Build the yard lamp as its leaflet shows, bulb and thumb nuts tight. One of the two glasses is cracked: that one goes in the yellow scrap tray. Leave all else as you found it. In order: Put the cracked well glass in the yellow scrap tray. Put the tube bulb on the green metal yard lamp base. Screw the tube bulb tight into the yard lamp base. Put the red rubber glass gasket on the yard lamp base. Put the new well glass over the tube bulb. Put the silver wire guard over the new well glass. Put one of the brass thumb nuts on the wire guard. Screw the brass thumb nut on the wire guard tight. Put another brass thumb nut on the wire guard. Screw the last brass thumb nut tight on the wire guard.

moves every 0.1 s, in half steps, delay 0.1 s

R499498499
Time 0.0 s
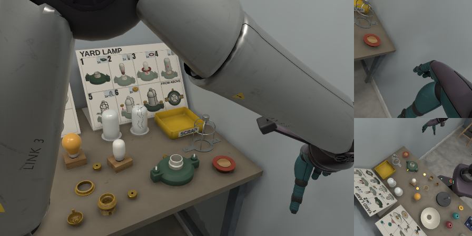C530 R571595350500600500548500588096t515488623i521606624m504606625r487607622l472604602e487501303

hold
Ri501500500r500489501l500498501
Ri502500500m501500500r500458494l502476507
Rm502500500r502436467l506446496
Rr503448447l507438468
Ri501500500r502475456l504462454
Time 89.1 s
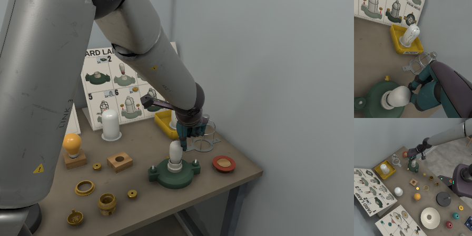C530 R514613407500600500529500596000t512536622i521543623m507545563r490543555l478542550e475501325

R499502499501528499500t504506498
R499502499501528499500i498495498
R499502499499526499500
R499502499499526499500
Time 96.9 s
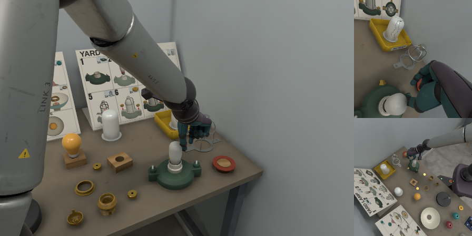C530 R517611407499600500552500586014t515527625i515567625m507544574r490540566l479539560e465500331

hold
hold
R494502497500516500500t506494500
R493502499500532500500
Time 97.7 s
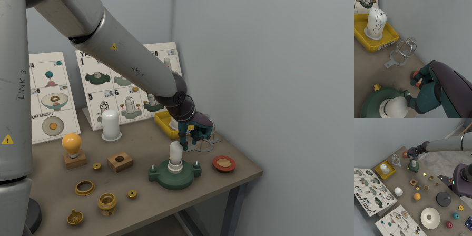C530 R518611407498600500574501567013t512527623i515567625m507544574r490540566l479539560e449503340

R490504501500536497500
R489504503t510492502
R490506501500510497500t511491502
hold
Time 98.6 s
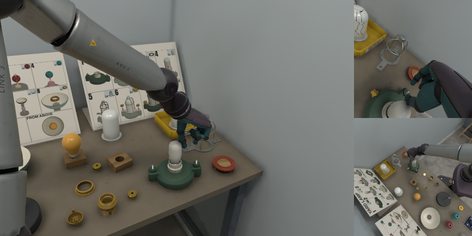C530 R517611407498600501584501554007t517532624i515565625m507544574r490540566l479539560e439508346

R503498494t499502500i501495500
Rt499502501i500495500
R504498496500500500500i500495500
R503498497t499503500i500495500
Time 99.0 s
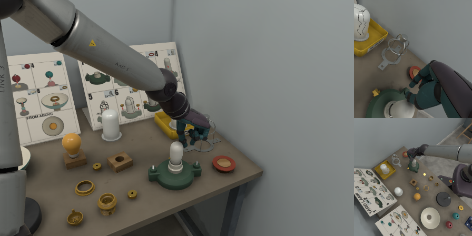C530 R517611407498600500584501555000t515536625i516558626m507544574r490540566l479539560e439508346

Rt500505500i501495500
Rt500505500i501494500
R501500499t500505500
R501502499t500503499
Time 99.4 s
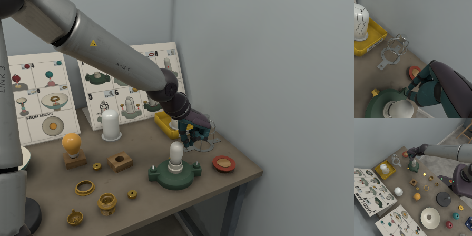C530 R517611407498600500584501554000t515540625i517553626m507544574r490540566l479539560e440508346

R500504497t500508497i501491497m500500499r500500499l500500499
R500504497t501512496i502487495m500500497r500500497l501500497
R500504497t502514495i503485494
R500504497t502514495m500500497r500500497l501501497
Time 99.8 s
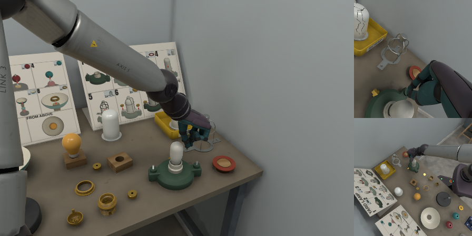C530 R517612407498600500584501554000t515541624i517551625m507544572r490540564l479539558e440508346

R500504497m500500497r500500497l501500497
R500504497m500500497r500500497
R501504499m500500497r500500497l500500498
R501504499m500500497r500501497l500500498
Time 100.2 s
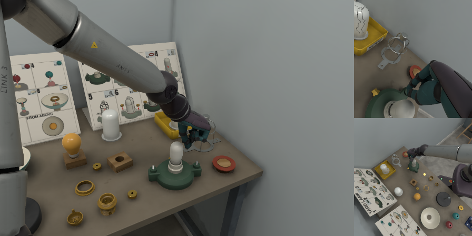C530 R517613407498600500584501554000t515542624i520551626m507544568r490540561l480539555e440508347

Rm500500497l500500498
R500502497m500500497r500501498l500501498
R500504497m500500497r500501498
Rm500501498
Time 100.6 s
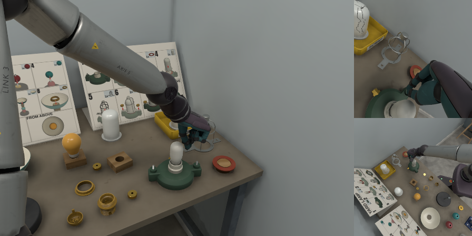C530 R517613407498600500584501554000t515542624i520551626m507544565r490541558l479540552e440508347

R500504497r500501499l500501499
R500504497m500501499
R500504497r499501499l500501499
R501504499r499501499
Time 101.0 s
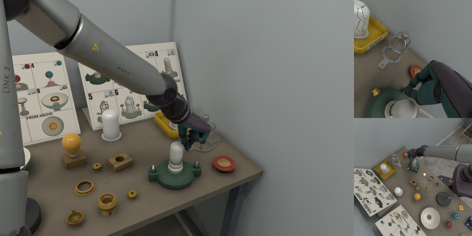C530 R517614407498600500584501554000t515542624i520551626m507545563r490542557l479541551e441508347

R501504499l500501500
R501504499r500501499
R500504497
R500504497
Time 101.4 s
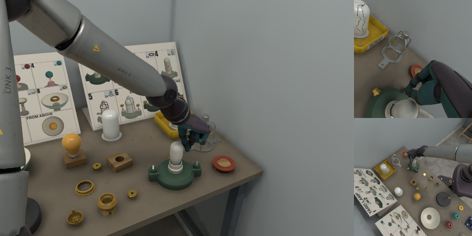C530 R517615407498600500584501554000t515542624i520551626m507545562r490543556l478542551e441509348

R500504497
R500504497
R500504497
R500504497
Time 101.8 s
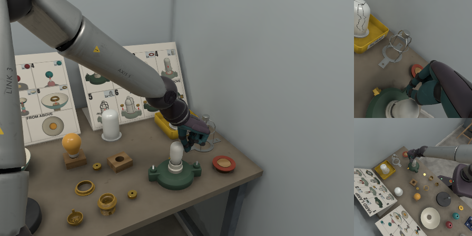C530 R517616407498600500584501554000t515542624i520551626m507545562r490543556l478542551e441509348

R501504499
R501504499
hold
R500504497
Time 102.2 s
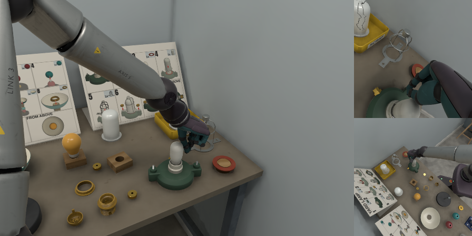C530 R517617407498600500584501554000t515542624i520551626m507545562r490543556l478542551e442509349

hold
R500504497
R500504497
hold
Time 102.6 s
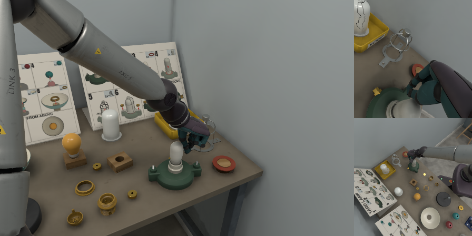C530 R518617407498600500584501554000t515542624i520551626m507545562r490543556l478542551e442509349

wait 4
R500502497
hold
R500502497500500500500
hold
hold
hold
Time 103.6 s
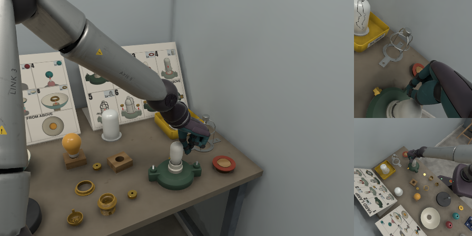C530 R518618407498600500584502554000t515543624i520551626m507545562r490543556l478542551e442510349

R501502499
hold
R501502499501500501500
hold
hold
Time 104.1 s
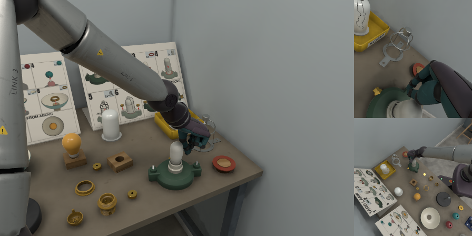C530 R518618407497600500584503554000t515542624i520551626m507545562r490543556l478542551e443510349

R500500497500500500500
hold
hold
R500502497
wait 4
R500502500
hold
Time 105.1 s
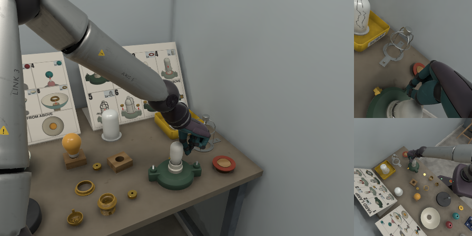C530 R518619408497600499584503554000t515542624i520551626m507545562r490543556l478542551e443510350

hold
R500500497500500500500
hold
R500500497
R500502497
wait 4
R500502497
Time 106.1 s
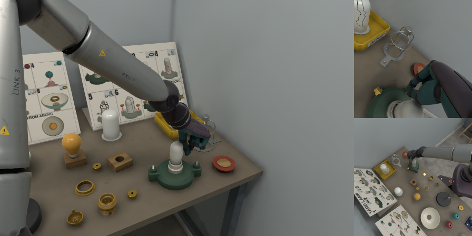C530 R518619408496600499584504554000t515542624i520551626m507545562r490543556l478542551e443510350

hold
R500502497500500500500
hold
hold
hold
R500502497
R500502497500500500500
hold
hold
R500502497
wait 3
R500504497500500500500
hold
R500502497
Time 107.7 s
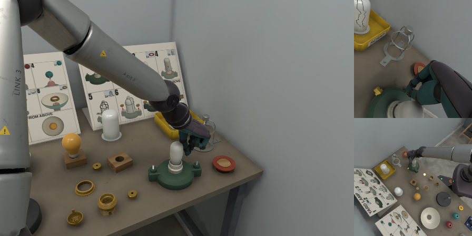C530 R518619408496600498584505554000t515542624i520551626m507545562r490543556l478542551e444511350

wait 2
R500498497t501509496i499489495m500500501r500500501
Rt500495499i497501499m500499505r500499504l501498502
Rt500480501i497518501m500498510r500497509l501499505
Rt500475501i498525500m500500508r500498505l501498505
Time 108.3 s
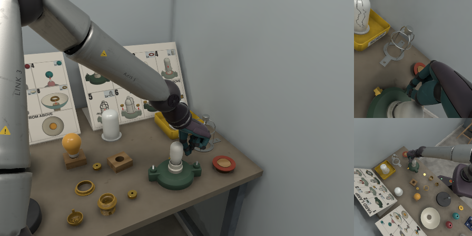C530 R518619408496600498584505554000t515540623i517555625m507544567r490541560l479541553e444511350

Rt500473501i498522500m499500506
Rt500476499m499500503r500500502
Rt500479499l500500502
R494506494t499481499i499501500m500500501l500500502
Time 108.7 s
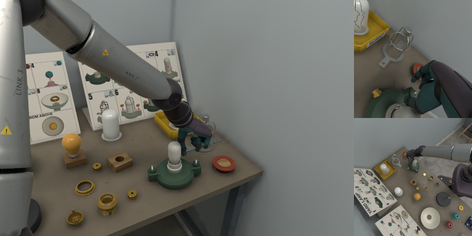C530 R519619408495600498584505554023t516522624i516576626m506544573r490540563l479540556e444510350

Rr500500502
Rt498486500l500500502
hold
hold
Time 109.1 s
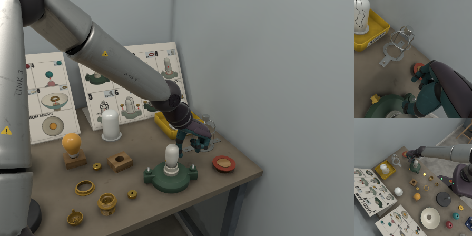C530 R518619408496600498584504554033t515512624i515577626m506544574r490540566l479539559e444511351

Rt499491500l500499500
Rt499492500
Rt499494500
hold
Rt499496499
Rt499497500
Rt499498500
Rt499498500
Rt500499500
Rt500499500
Rt500499500
Rt500500499
Rt500499500i500501500
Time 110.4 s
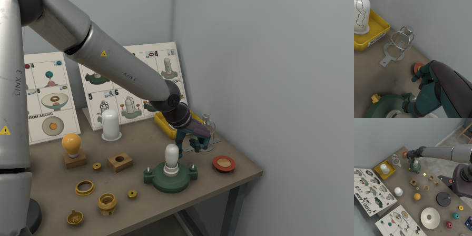C530 R518619408496600498584505554030t515515624i515577626m506544574r490540566l479539559e444511350

R503498500501500496500t500499500
R508494503503498494500
R510486504504498493500
R510474504503498494500t500501500
R507460501
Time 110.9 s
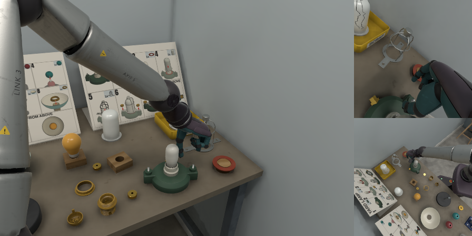C530 R519617409499600500583501555031t515514624i515578626m506544574r490540566l479539559e443510350

R503450500t500502500
R501444499501500499500
R501440499
R501442499
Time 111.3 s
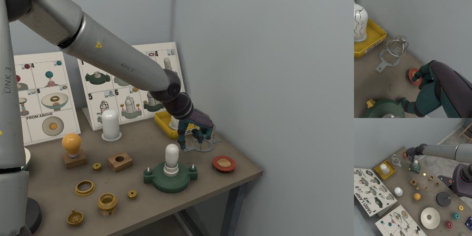C530 R520609409500600500583500555030t515516624i515578626m506544574r490540566l479539559e440508347

R500444497t500499500i500501500
R497454494500494500500
R494464492500486500500t500498500i500502500
R490478490500476500500
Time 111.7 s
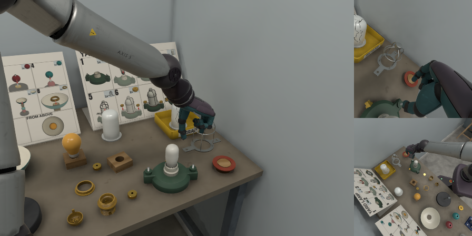C530 R519601409500600500581500559032t515515624i515579626m506544574r490540566l479539559e439505342

R487490487500468500500t500497500i500503500
R486496486500462500500
R484498484500460500500t500497500i500503500
R484496484500460500500
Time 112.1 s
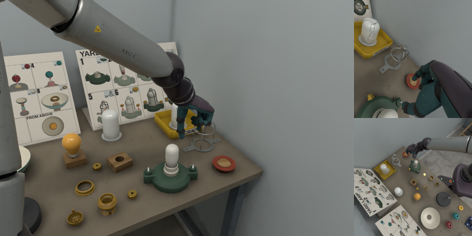C530 R517601407500600500567500574036t514512624i515582626m506544574r490540566l479539559e447500334

R483496486500462500500t501497500i500503500
R483496486501462501500
R483498486501462501500t500496500i500503500
R483498483501460501500t500497500
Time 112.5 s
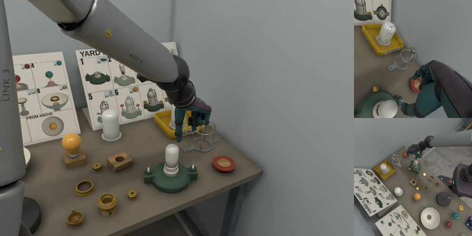C530 R514600405500600500552500585040t515509624i515585626m506544574r490540566l479539559e455497326

R484498484500460500500t500497500i500503500
R483498486500460500500t500498500
R483498486500460500500t500497500i500503500
R483498486501460501500
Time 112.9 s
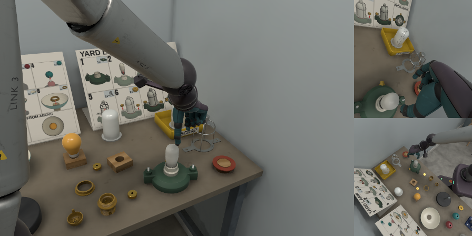C530 R511600403500600499529501596045t515505624i515588626m506544574r490540566l479539559e461496321

R483498486501462501500t500497500i500503500
R483498486501462501500
R483498486500462500500t500497500i500503500
R483498486500460500500
